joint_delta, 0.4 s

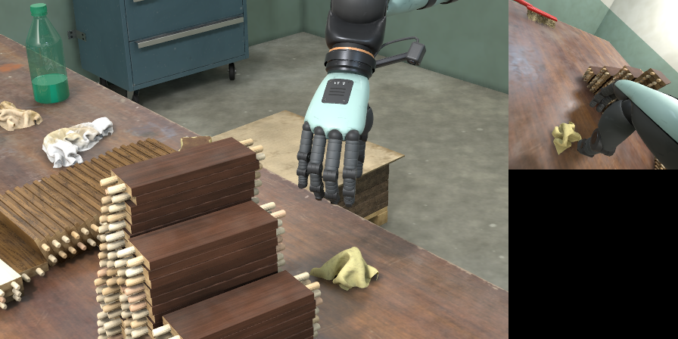R joints 23 8 89 -51 -58 9, 482 -43 144, 1 0 -100, 94 34 1, 64, tips 15 7 124, 24 86 126, 5 86 125, -14 86 122, -36 86 110. Torso joints 472. Base. Camera 1311 494 638, -69 -58 -43, -63 78 -4

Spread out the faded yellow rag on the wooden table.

R508528339524591333477t500513499i499491499m500491500r501490500l502491500 B500500500
